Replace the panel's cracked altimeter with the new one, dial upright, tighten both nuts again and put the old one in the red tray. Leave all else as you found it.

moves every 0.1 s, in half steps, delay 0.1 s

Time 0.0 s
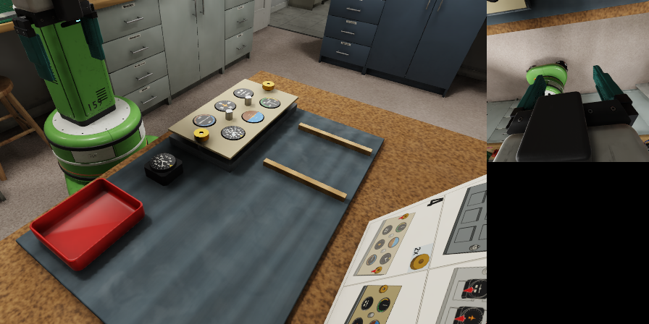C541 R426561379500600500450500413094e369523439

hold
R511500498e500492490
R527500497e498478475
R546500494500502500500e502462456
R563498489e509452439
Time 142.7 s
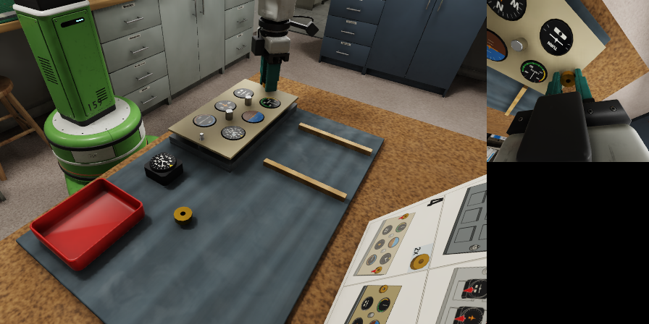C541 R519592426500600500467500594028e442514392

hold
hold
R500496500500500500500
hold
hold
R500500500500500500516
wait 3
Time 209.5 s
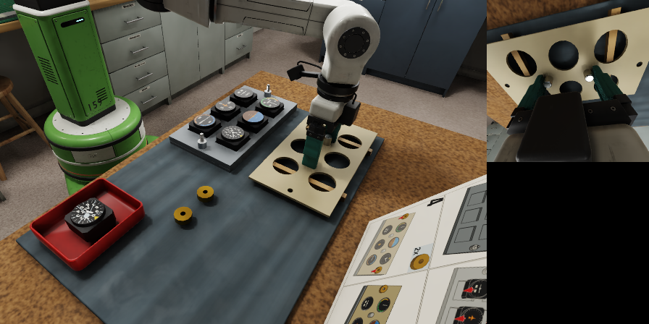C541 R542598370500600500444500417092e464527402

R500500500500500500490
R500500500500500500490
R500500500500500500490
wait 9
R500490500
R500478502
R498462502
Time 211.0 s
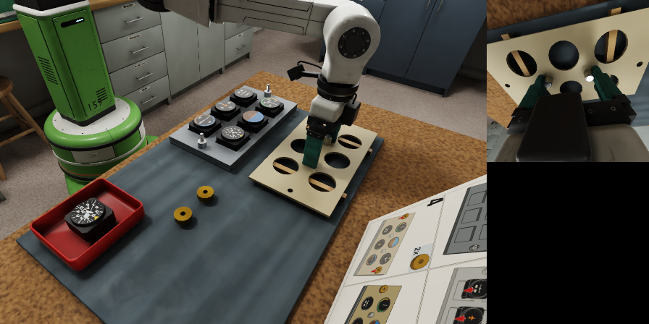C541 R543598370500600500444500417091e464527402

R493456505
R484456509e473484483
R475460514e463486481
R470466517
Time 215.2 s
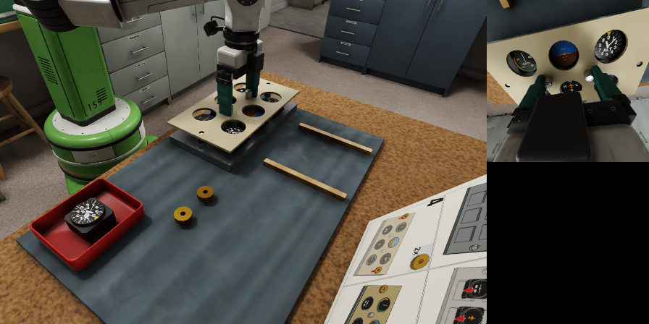C541 R501589399500600500444500417091e415538402

hold
R500500500
R500502500
hold
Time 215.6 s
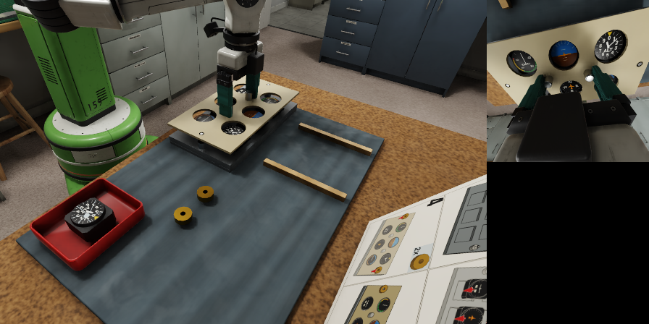C541 R501590398500600500444500417091e415538402

R500502500
hold
R500502500
hold
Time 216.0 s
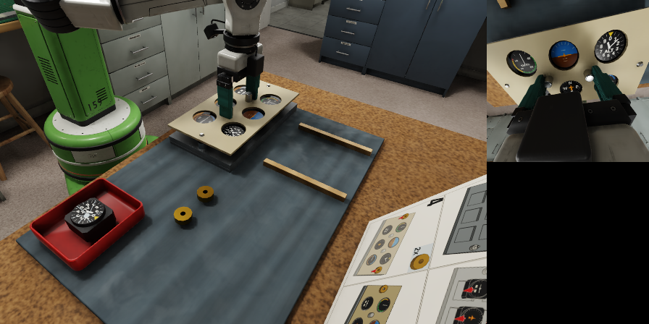C541 R501590398500600500444500417091e415538402

R500502500
hold
R500502500
R498502500
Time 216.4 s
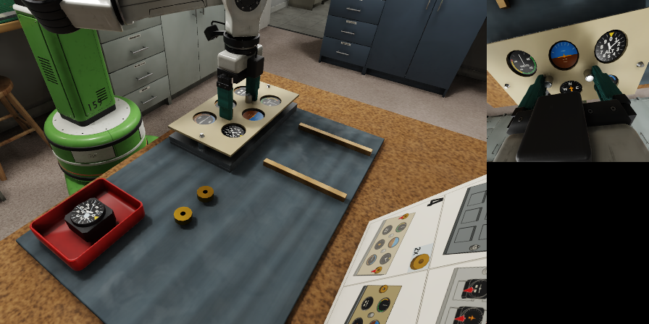C541 R501591398500600500444500417091e415539402

R498502502
R500502502
hold
R500502500
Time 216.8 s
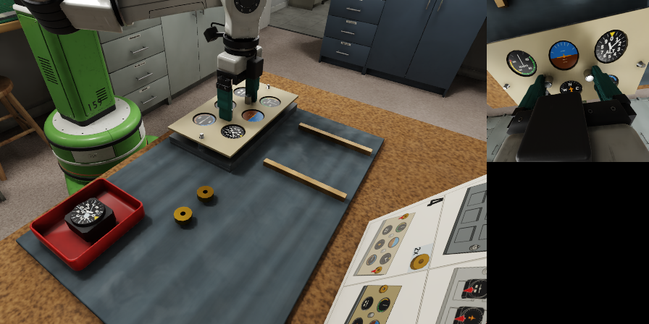C541 R500592399500600500444500417091e415539403

hold
R498502502
R500502502
R500502500
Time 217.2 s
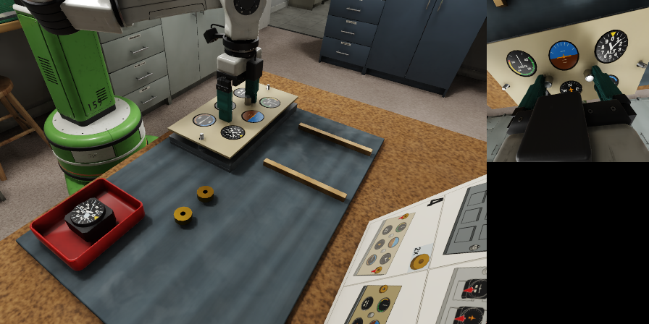C541 R500593399500600500444500417091e415539403

R500502500
hold
R500498500
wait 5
R500500500500500500514
hold
hold
hold
hold
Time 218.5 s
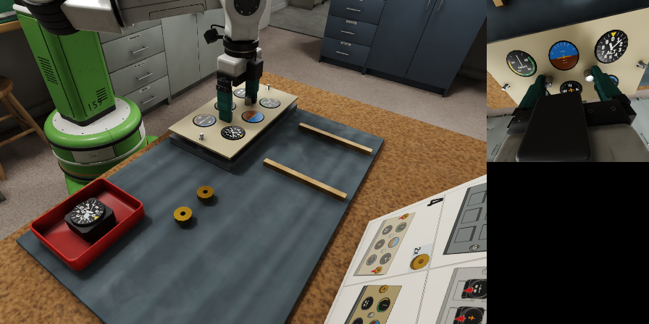C541 R500593399500600500444500417092e415540403

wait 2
R500496500
R500494500
R500490500
R500488500
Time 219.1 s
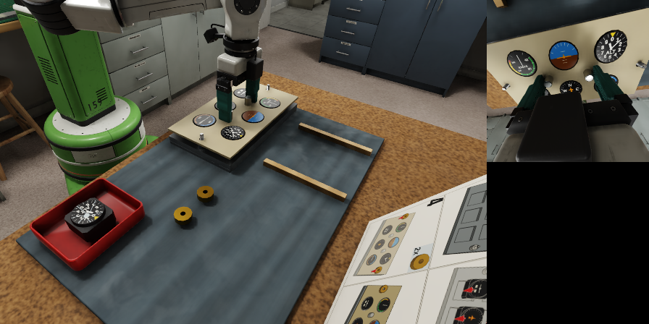C541 R500592398500600500444500417094e415539403

R500486500
R500488500
R500488500
R500488500
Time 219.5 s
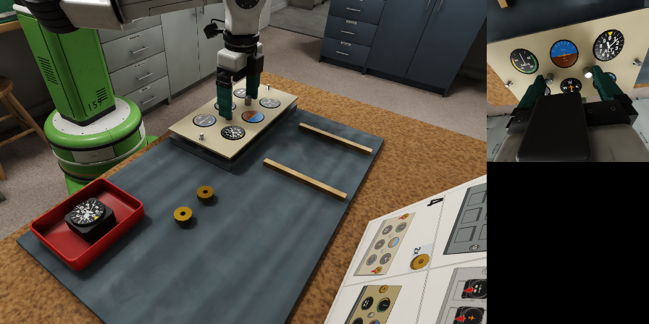C541 R500590399500600500444500417094e415539402

R500488500
R500492500
hold
hold
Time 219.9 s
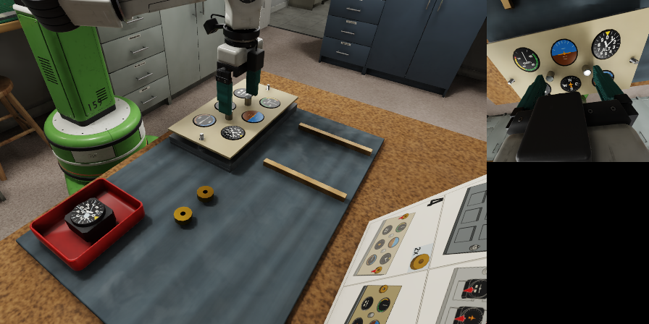C541 R501588398500600500444500417094e416538402

R497488493500494500500
R495476485500488500500
R493480472500478500500
R493492462500470500500
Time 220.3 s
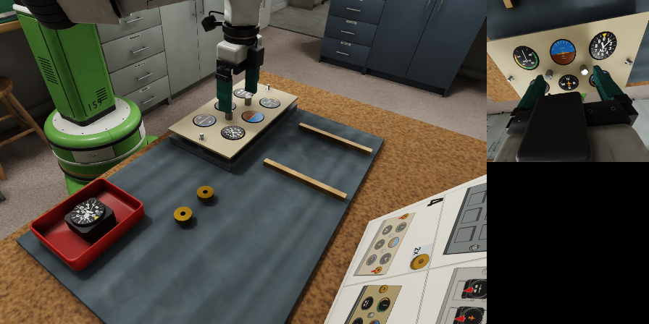C541 R500585397500600500448500415094e415536401

R491500458500466500500
R490500457500464500460
R490500457500464500460
R490500455500464500460e492472488
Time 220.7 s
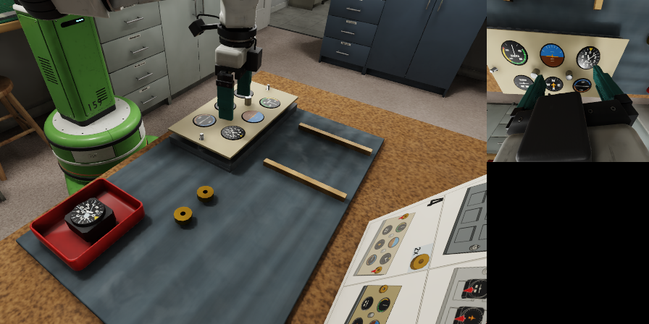C541 R498584388499600500470500404094e413531398

R490500455500464500500e492474490
R488500457500464500460e491476492
R490500457500464498461e495478493
R490500457500464500500
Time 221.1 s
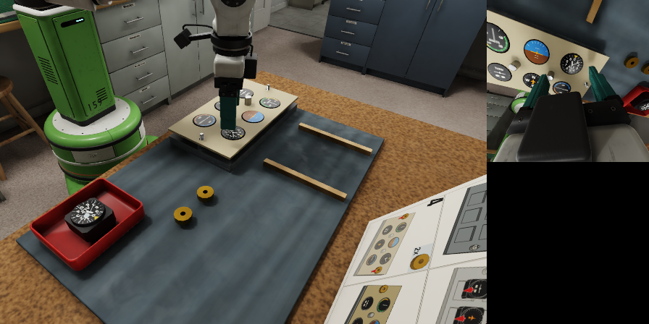C541 R496585379499600500497500400074e412526396

R490500455498464500500
R491502458498464500500
R490500457500464500500
R490500457500464500500
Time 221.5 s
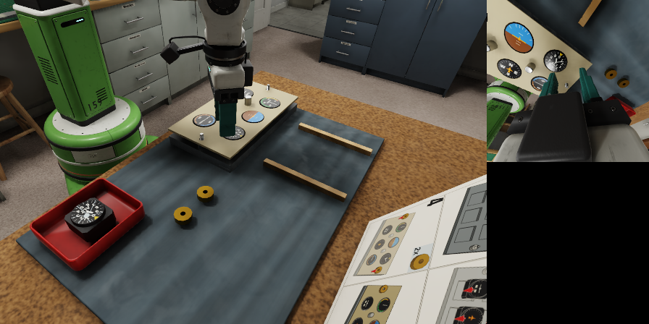C541 R494585369500600500524500403044e412522395

R492500456500464500500
R491500458500464500500
R490500457498464500500
R488500455498464500500e505482493
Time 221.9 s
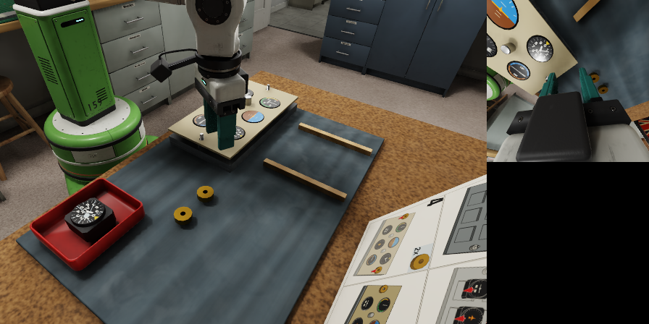C541 R492585360499600500549501413044e413518394

R490502455500464500500e512482492
R491502458500464500500e513488494
R491506460500466500500e513492496
R491514460500468500500e514498499
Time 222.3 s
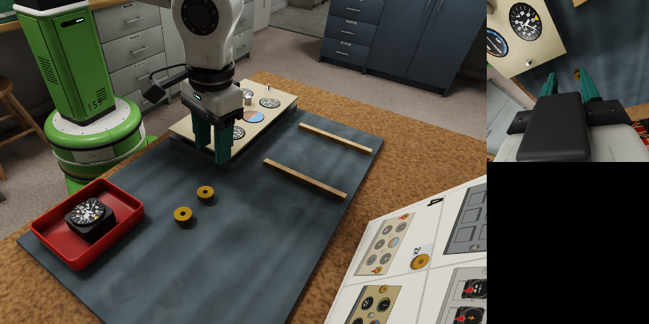C541 R490586350499600500571500429044e416515392

R490532464500470500500e516506501
R491548470498474500500e518516501
R494546477498480500500
R495534483500486500500
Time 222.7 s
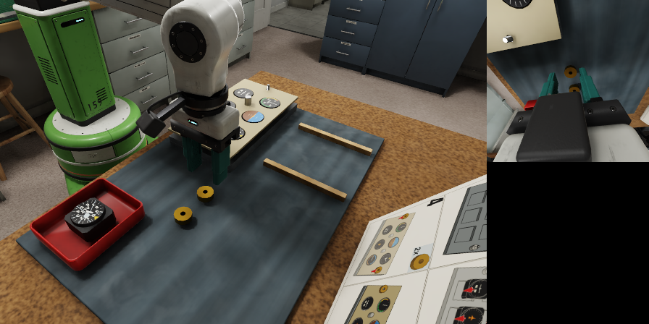C541 R488592343499600500585500447044e420516392

R498516489500492500500
hold
hold
hold
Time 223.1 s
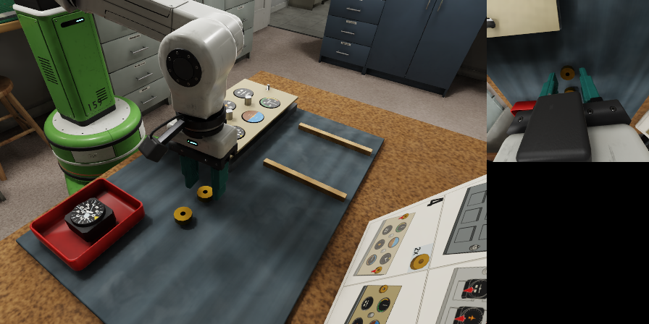C541 R487597340500600500588501453044e422518392

hold
R500504502
R500508502
R500512502
R500514500
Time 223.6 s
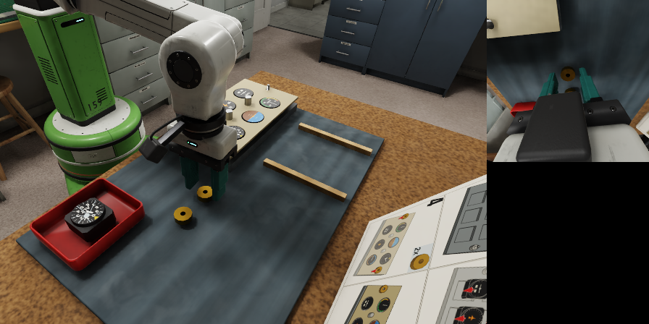C541 R487598340499600500588500453044e422519392

R500518500
R498516500
R498512500
R500508500
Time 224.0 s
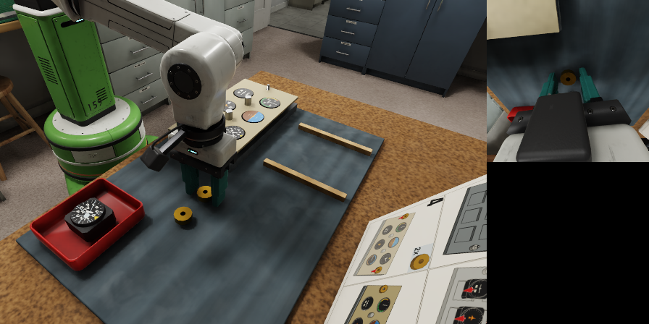C541 R487602340500600500588500453044e423521393

R502506502
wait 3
R500498500500500500460
R500498500500500500460
R500498500500500500460
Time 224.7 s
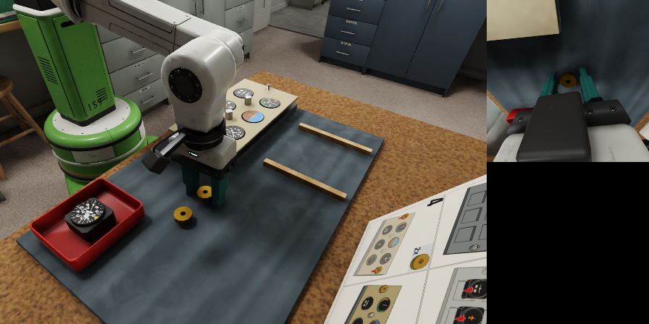C541 R487603340499600500588500453044e423522393

hold
R500500500500500500464
hold
hold
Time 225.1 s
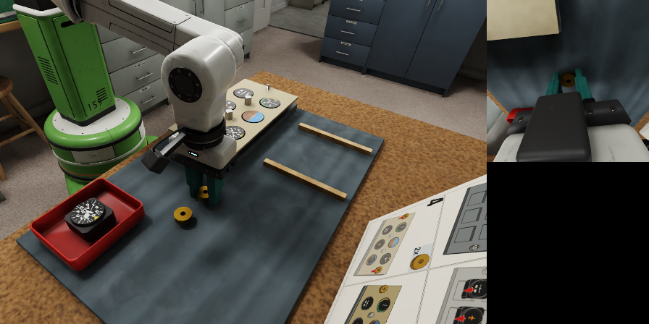C541 R487603340499600500588501453029e423522393

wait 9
R500486502500496500500
R501470504500490500500
R504452509500482500500e485468493
R507444518500476500500
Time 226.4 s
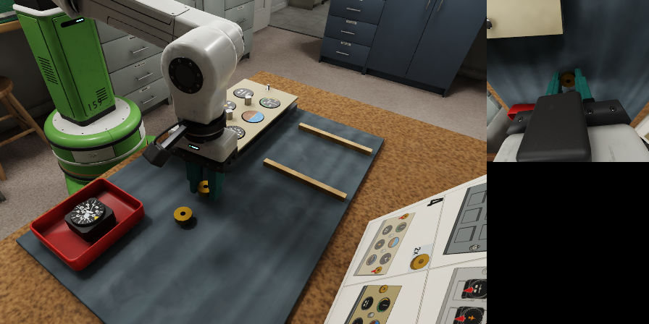C541 R487599341499600500590500457028e422520393

R511446530500470500500
R513452541500466500500
R516458548500464500500
R515462550502464500500
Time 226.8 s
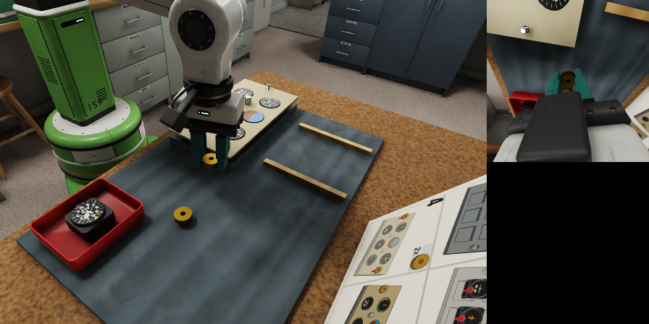C541 R490587348500600499598500479028e418514392

R517476550502464500500
R517488550502462500500e494488499
R517496552500462500500e498490498
R519498550500464500500e498494500
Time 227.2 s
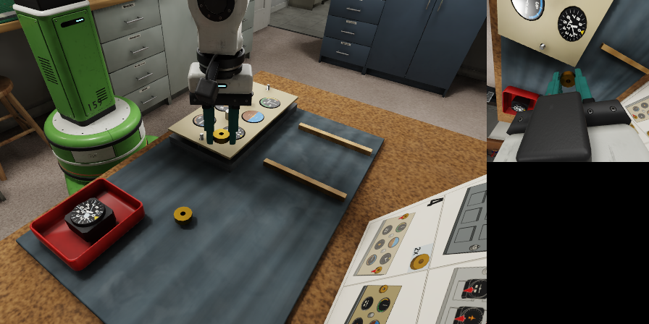C541 R494583359500600500600501507028e415511391

R519498550500464498500e502498498
R519498550502464500500
R517500550502464500500
R519500550500464500500
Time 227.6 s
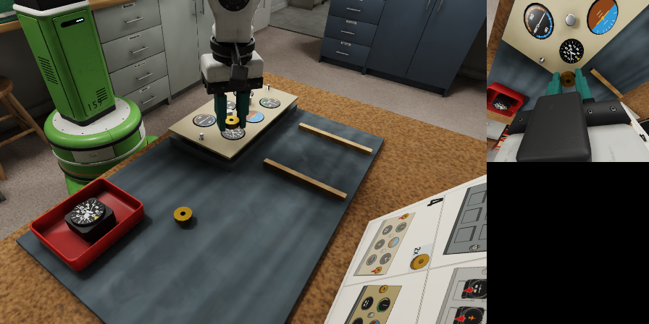C541 R498583370500600500594500534028e416510391

R519498550500464500500
R519498550500462500500
R519498552500462500500
R519500552500464500500
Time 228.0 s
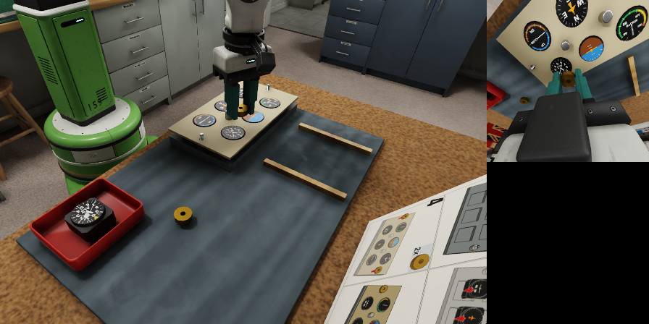C541 R502583380500600499581500558028e418510391

R519500550502464500500e517492497
R517498550502464498500
R519498550500464498500
R519500552500464500500
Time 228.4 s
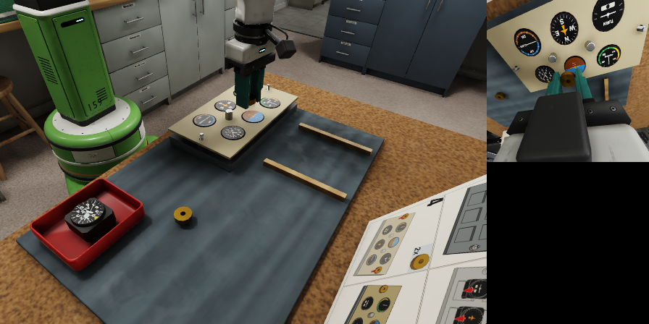C541 R506583391500600500563500578028e421509390

R519500552500462500500
R519500550500462500500
R519500550500464500500
R519500552500464500500
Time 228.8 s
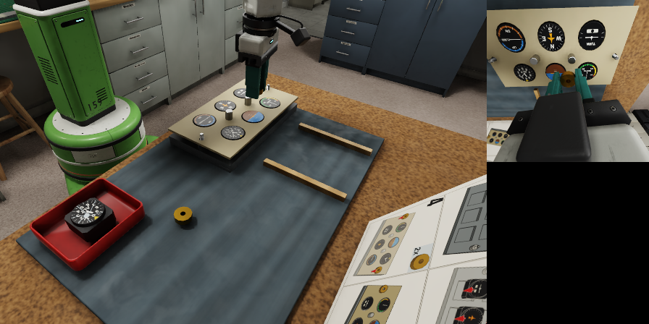C541 R511583402500600500539500592028e426508390

R517498552500464500500
R517498552500464500500
R519500550500464500500
R519502550502464500500
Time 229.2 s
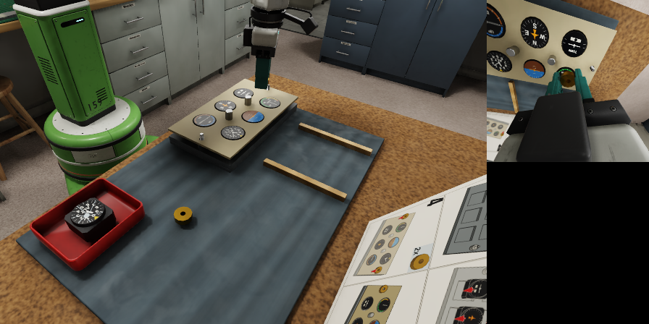C541 R515583414500600500512500599028e433508390

R520506548502464500500e536492501
R516512546500466500500e536498503
R514520535500472500500
R510522522500480500500
